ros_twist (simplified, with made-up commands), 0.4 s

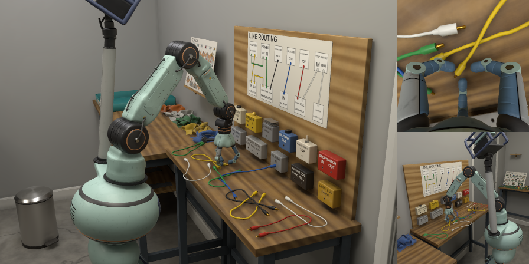R 430 147 7, -1 0 -100, 81 58 -1, 32, tips 0 -24 133, 21 12 132, -21 12 133. Base. Camera -287 -1497 714, 32 90 -29, 94 -35 -2

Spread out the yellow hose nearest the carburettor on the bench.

twist: {linear: {x: 0.000, y: -0.001, z: -0.012}, angular: {x: 0.00, y: 0.00, z: 0.00}}
gripper: {position: 0.025}
thumb: {thumb_x: 0.000, thumb_y: 0.006, thumb_z: 0.000}
index: {index_x: -0.003, index_y: -0.003, index_z: -0.003}
middle: {middle_x: 0.006, middle_y: -0.003, middle_z: -0.003}
cmd_vel: {linear: {x: 0.000, y: 0.000}, angular: {z: 0.000}}
